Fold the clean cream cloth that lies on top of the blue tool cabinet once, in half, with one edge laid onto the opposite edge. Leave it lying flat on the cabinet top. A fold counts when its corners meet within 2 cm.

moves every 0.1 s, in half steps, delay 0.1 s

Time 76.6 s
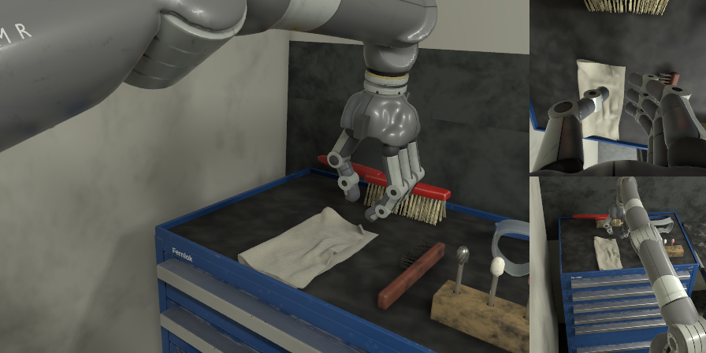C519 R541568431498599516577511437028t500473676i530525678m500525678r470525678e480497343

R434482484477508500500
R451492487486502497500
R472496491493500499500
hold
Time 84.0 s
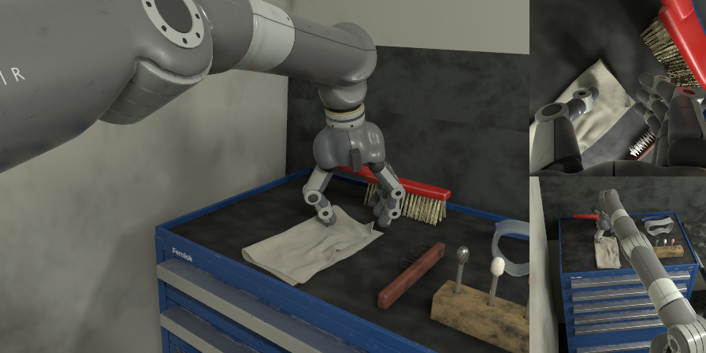C519 R541582446519596522598480502065t500455675i530544679m500544678r470544678e475506348

R503484500500502494500t500503500i500498499m500498499r500498499
R503480497500502494500t500508499i500495499m500495499r500496499
R509484494500500494500t500505500i500495500m500495500r500495500
R513490493500500494500t500504500i500495500
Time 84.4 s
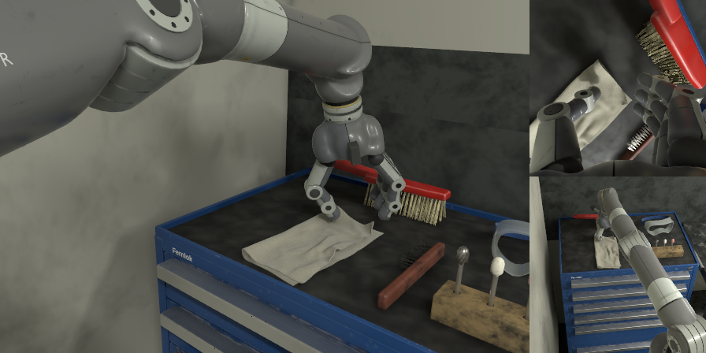C519 R542579446523595522597476502057t500460675i530540678m500540678r470541678e473504348

R511496494500502494500t500504500i500495500m500496500r500496500
R509500494t500504500i500495500m500495500r500495500
R504500496500500497500t500504500i500495500m500495500r500495500
R504502496t500504500i500496500m500495500r500495500
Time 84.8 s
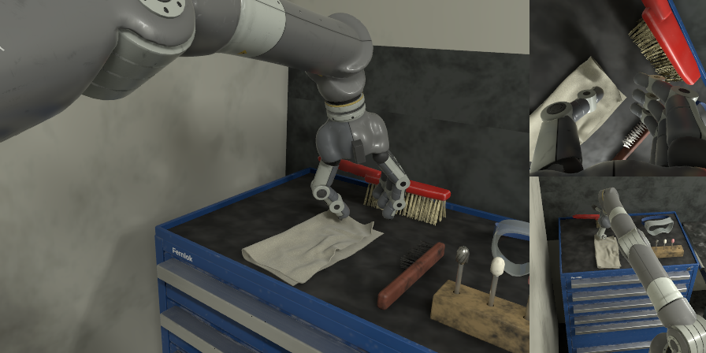C519 R544578445526594522596473501046t500465675i530533678m500534678r470534678e471501348

Rt500501500i500499500m500499500r500499500
Rt500508498i500496499m500496499r500497499
Rt500502500i500498500m500499500r500499500
Rt500508498i500495499m500495499r500495499
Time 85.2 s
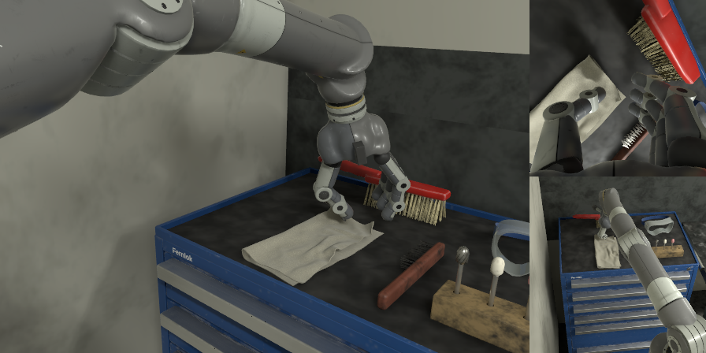C519 R545578444526594522596473501039t500469675i530530678m500531678r470531677e471501348

Rt500500501i500499500m500499500r500499500
Rt500497502i500501501m500501501r500500501
Rt500496502m500502501
hold
R501500499i500501500
Rt500499500
hold
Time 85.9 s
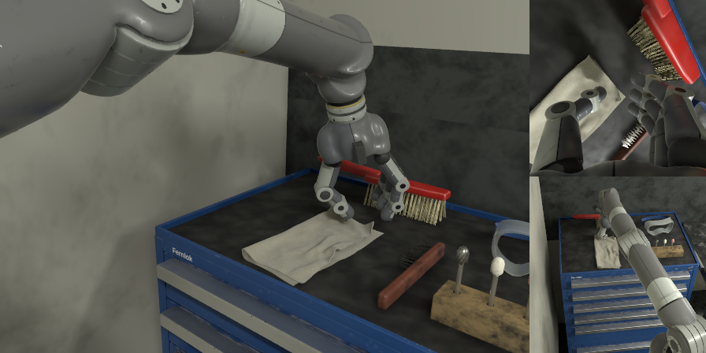C519 R545578444526594522596473501039t500468676i530530678m500530678r470530678e471501348

hold
R500506494t500506500i500494500m500495500r500494500
R503512486t500506500
R509516483t500502500i500499500m500499500r500499500
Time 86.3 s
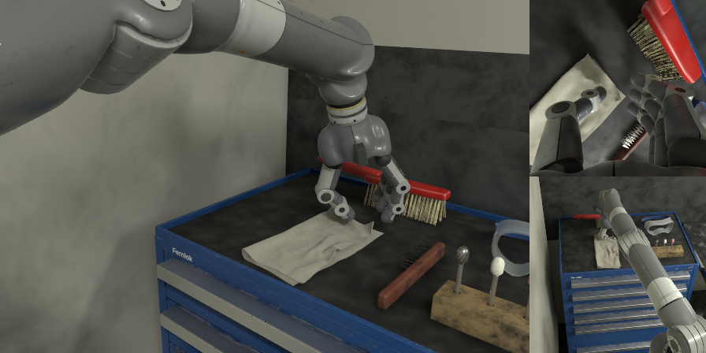C519 R545579443526594522596473501035t500470676i530528678m500528678r470528678e471500348

R517514486t500506498i500497499m500497499r500497499
R524510490t500501500i500499500m500498500r500499500
R525506495
R523504497
